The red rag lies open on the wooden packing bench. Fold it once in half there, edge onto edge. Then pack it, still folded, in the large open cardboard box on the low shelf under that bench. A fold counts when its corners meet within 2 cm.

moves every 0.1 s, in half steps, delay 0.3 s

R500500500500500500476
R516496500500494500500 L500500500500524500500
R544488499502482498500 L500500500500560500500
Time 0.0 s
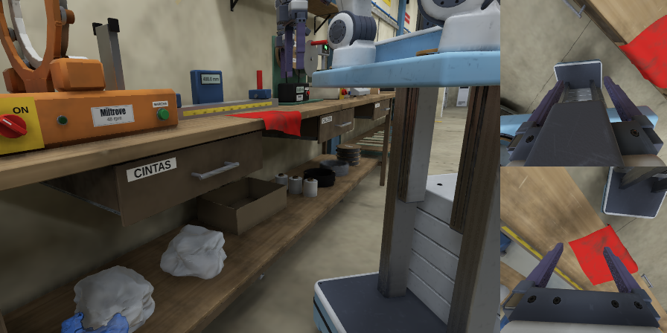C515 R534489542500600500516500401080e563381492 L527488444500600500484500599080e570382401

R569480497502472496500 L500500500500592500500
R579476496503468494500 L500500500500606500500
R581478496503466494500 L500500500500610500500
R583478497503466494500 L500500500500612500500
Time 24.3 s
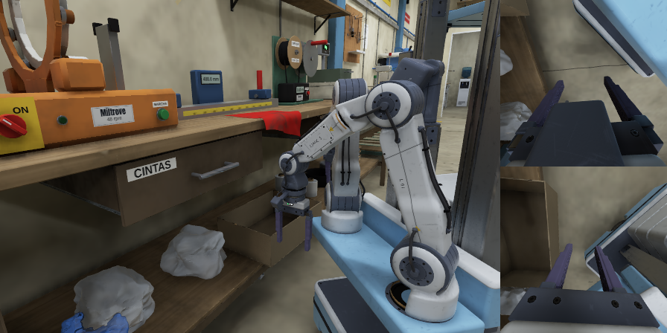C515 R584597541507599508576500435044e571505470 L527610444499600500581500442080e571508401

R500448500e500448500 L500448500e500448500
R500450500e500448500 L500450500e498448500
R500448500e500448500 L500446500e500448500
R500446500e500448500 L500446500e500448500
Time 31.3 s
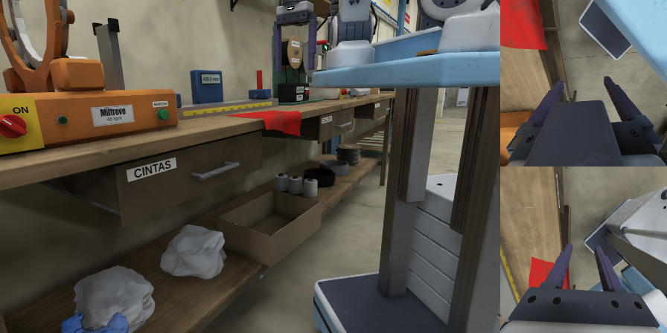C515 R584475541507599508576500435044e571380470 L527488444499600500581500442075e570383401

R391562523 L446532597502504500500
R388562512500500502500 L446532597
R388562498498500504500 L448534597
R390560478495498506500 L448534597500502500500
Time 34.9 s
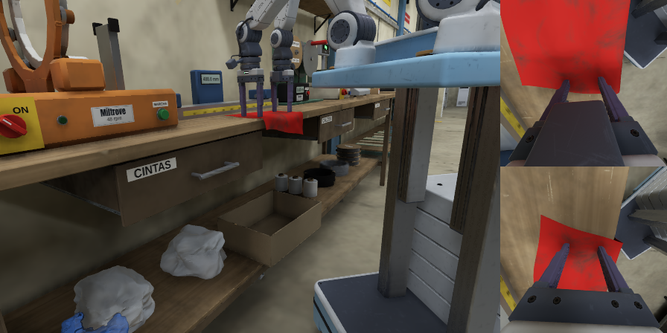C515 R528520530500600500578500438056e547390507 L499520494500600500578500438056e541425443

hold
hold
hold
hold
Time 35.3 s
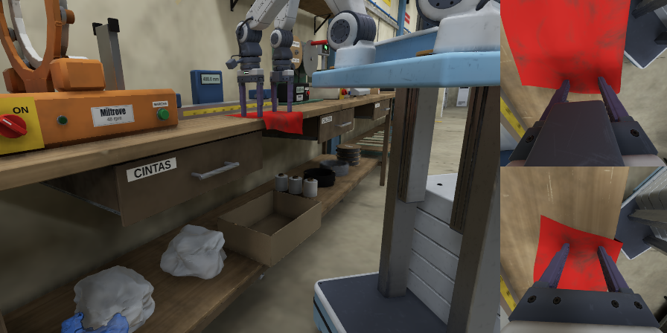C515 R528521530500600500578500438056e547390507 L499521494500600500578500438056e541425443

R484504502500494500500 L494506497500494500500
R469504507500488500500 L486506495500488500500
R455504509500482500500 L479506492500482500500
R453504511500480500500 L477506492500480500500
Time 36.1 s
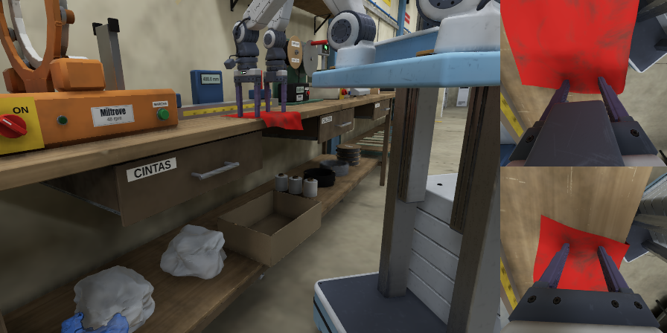C515 R521521532501600500584499446056e544391508 L496521494500600501584500446056e539426442

R465504506500488500500 L485506494
hold
hold
L498506498500498498500
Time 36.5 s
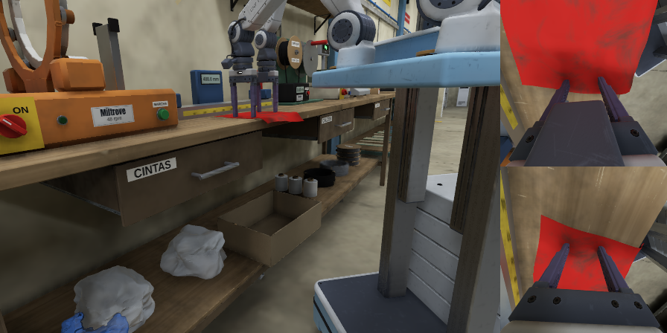C515 R513521533500600500589500455056e540393508 L493521493500600500589500455056e537427442

hold
hold
hold
hold
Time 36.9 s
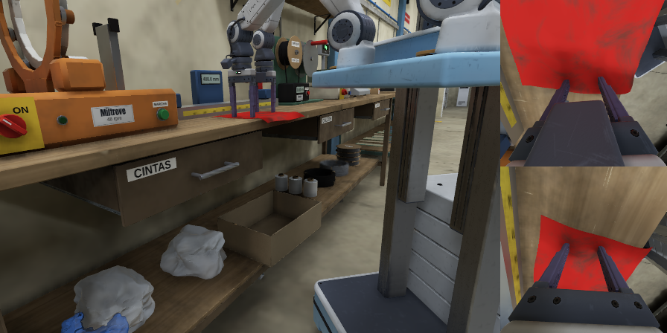C515 R512521534500600500590500457056e539393508 L492521492500600500590500457056e537428442

hold
R498490500 L498492498
R500476500 L498476498500502500500
R511460495500508502500 L498460502500510500500
R525452491500518502500 L498452504500520500500
R540458482500530500500 L497458508500530500500
R544468479500536500500 L497466508500534500500
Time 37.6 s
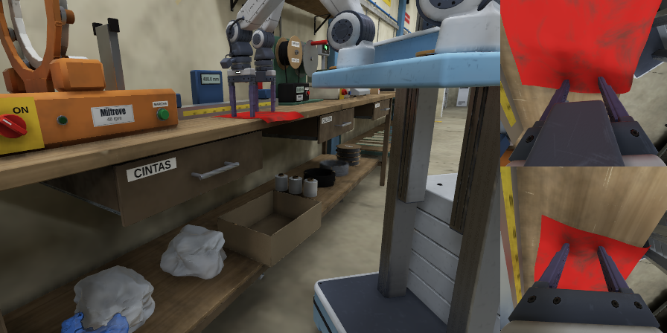C515 R512519534500600500590499457056e539393508 L492520492501600500590500457056e537427441

R534480483500528498500 L499478508500526500500
L500490504
hold
R502500500500500500500
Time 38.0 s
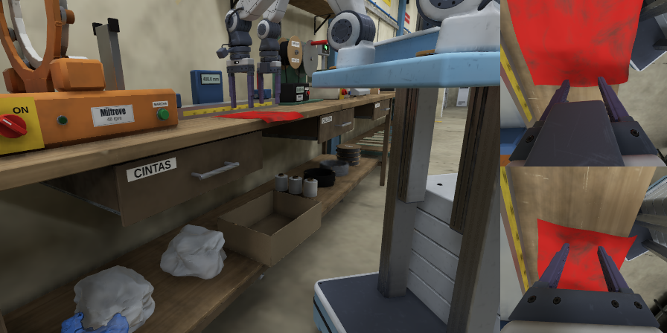C515 R517512531500600500583500444056e547387502 L492512493500600501583500444056e538425441

R500500500
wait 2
R502516500 L502516500
R504534500 L502534502
R504544500500502500500 L504544502
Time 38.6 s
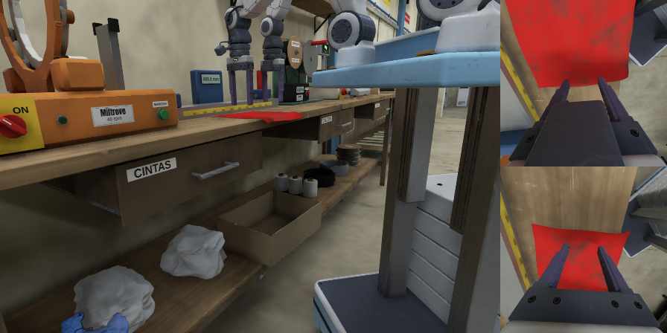C515 R520511530500600500579500439056e549386500 L492511494501600500579500439056e538426441

R504540502 L502542502
R502530502 L502532502500502500500
R502524502 L500524502
R500518500 L500518500
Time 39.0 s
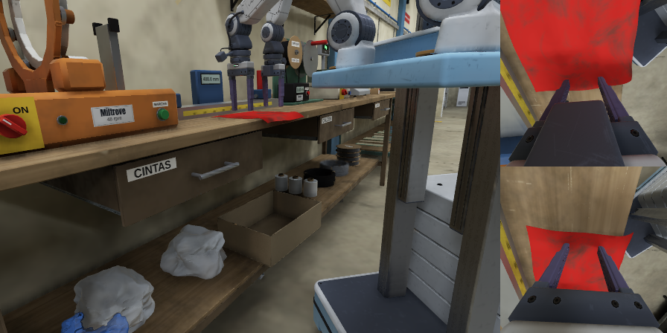C515 R520516530500600500579500439056e546388503 L492516494501600500579499439056e537427442

R500514500 L500514500
hold
hold
hold
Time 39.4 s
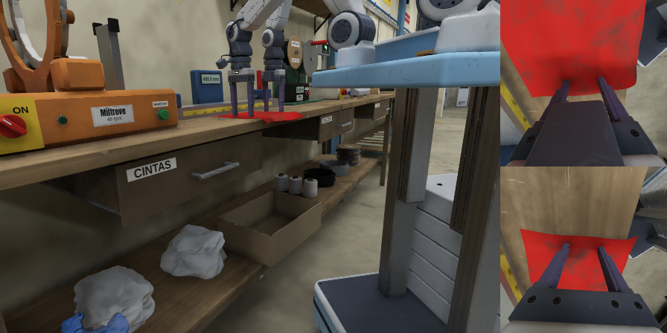C515 R520520531500600500579500438056e543391507 L492520494501600500579499439056e537430443

hold
R500504498500500500493 L500504500500500500493
hold
R500504500500500500493
L500504498500500500493
R500504500500500500493
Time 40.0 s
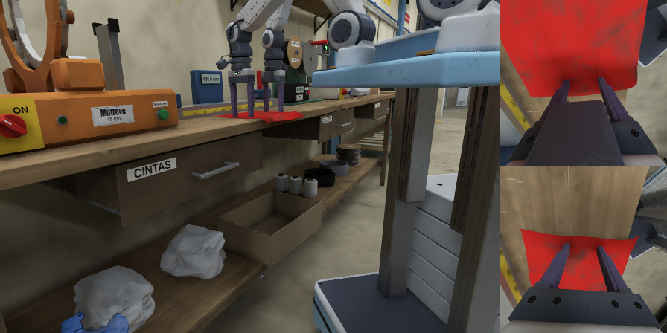C515 R520521531500600500579500438049e543391507 L492521494500600500579500439054e537430443

L500504498500500500493
R500504500500500500493
L500504500500500500493
R500504500500500500493
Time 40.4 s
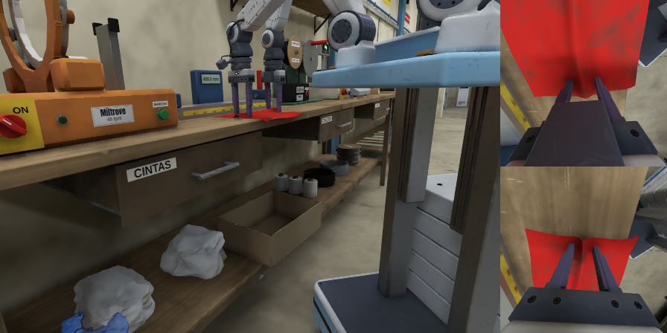C515 R520521531500600500579500438035e543391507 L492521494500600500579500439042e537430443

L500504500500500500493
R500504500500500500493
L500504500500500500493
R500504500500500500494
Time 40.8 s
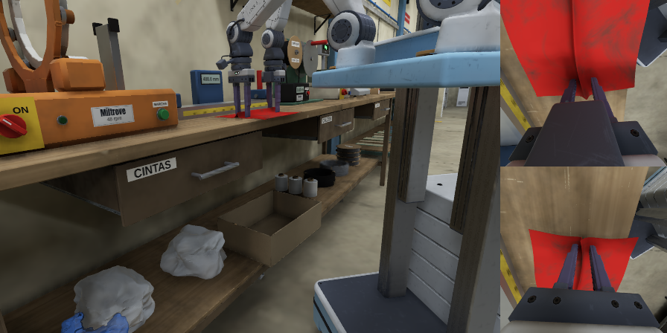C515 R520521531500600500579500438022e543391507 L492521494500600500579500439029e537430443

L502504500500500500494
R500504500500500500497
L500504498500500498497
R500504498500500500497
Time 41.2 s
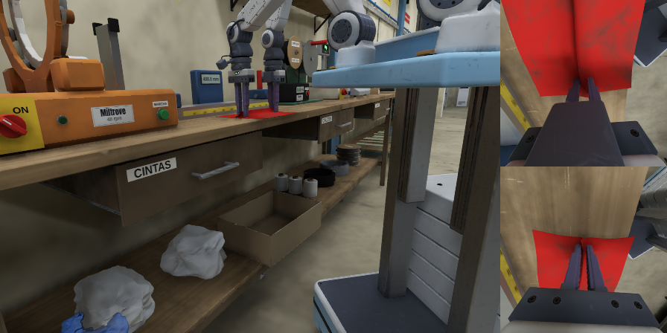C515 R520521531500600500579500438009e543391507 L492521494500600500579500438015e537430443

L500504498500498498497
hold
hold
L502504498500500500504
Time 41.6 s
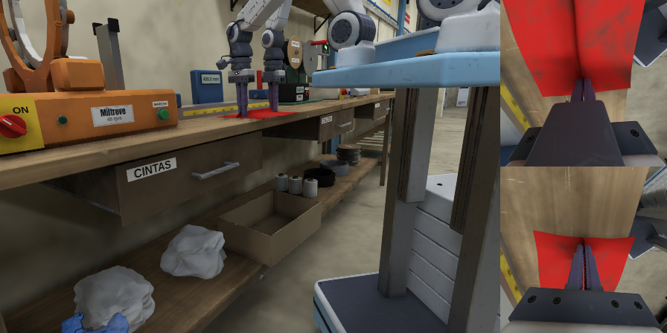C515 R520521531500600501579500438002e543391507 L492521494500600501579500438003e537430443

R502504498498498500504
hold
hold
hold
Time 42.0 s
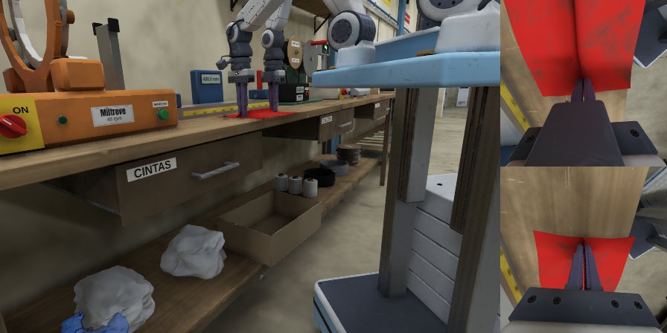C515 R520521531500600501579501438002e543391507 L492521494500600501579500439003e537430442

hold
hold
R500504498
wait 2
R500478498500500500490 L500478498498500500490
R500452498 L500452498
R502426500 L500426500
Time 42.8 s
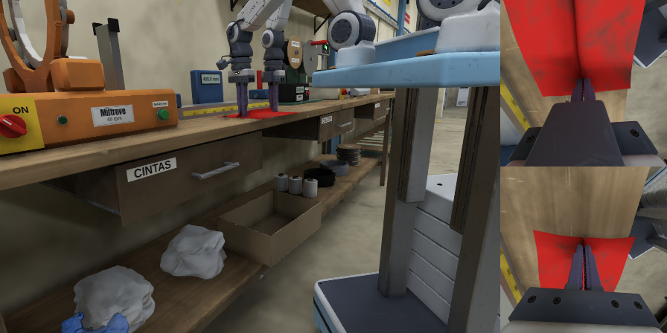C515 R520521531500600500579500439002e543391507 L492521494500600501579501439003e537429442

R502416500 L502416500
R502412498 L502412498
R505410494 L505410494
R505412488 L505410488
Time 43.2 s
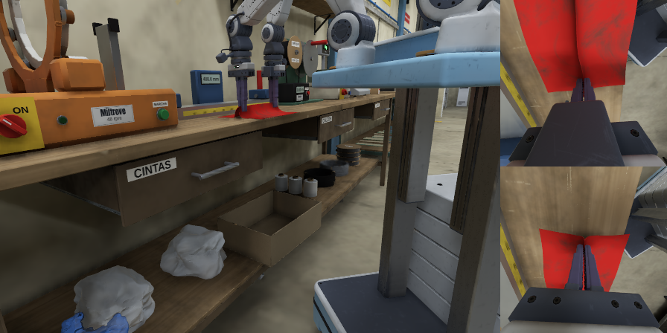C515 R520514530500600500579501439002e547388503 L492514494500600500579500439003e538427442

R506416481 L506416481
R504434464 L504432462500498500500
R499452448498498500500 L502452444
R495472435 L499472430500496498500
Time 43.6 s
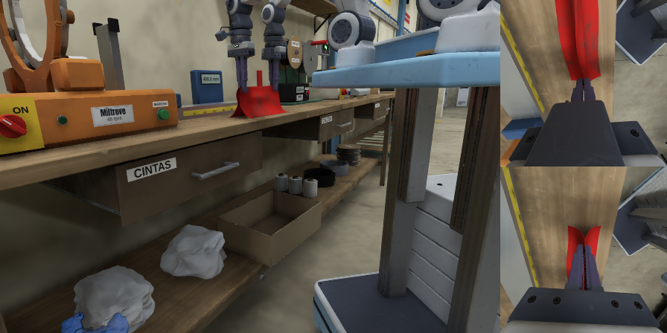C515 R521499530500600500579501439002e557382493 L493499493500600500579500439003e540420439

R493484429500496500500 L498486425
R493494429 L498494425
R493498429500496500500 L498496427498498500500
R493500433 L495498429498496502500
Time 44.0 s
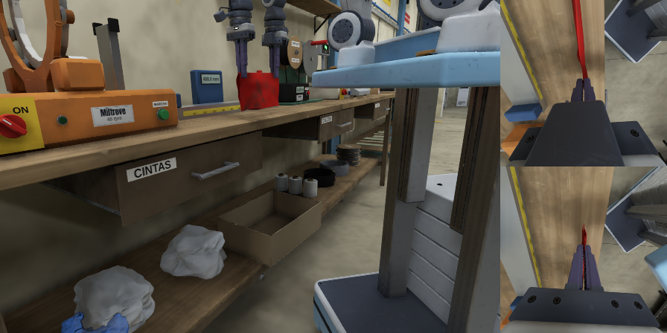C515 R521489522500600500579500439002e564380484 L493489485500600501580500440003e542411433

R493500437498496500500 L497500435
R494498457 L497500455500498500500
hold
R499500494
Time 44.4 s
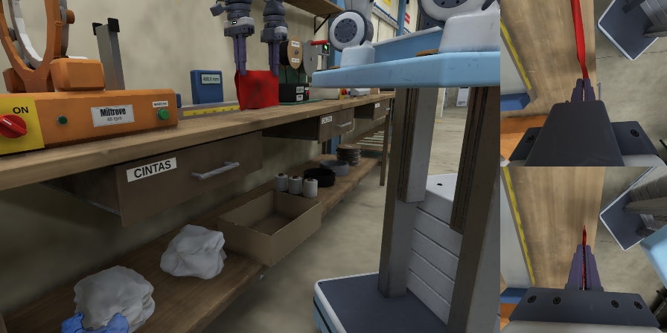C515 R519488510500600501581500441002e569379479 L492488473501600500581500441003e544404425

hold
hold
R500500500
hold
